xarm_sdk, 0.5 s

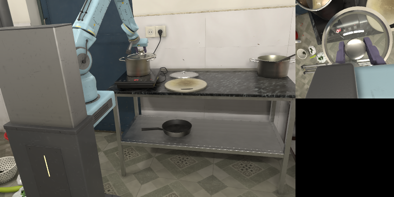R 641 -92 698, 59 1 -81, 1 -100 0, 42. Base. Camera -830 -574 961, 90 27 -36, 26 -96 -7
arm.set_servo_cartesian([640.9, -92.0, 697.5, -179.9, -35.9, 0.4])
arm.set_gripper_position(497)
base.move(0.0, 0.0, 0.0)

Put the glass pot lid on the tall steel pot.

arm.set_servo_cartesian([705.5, -58.3, 699.3, -180.1, -36.0, 0.4])
arm.set_gripper_position(386)
base.move(0.0, -0.1, 0.0)
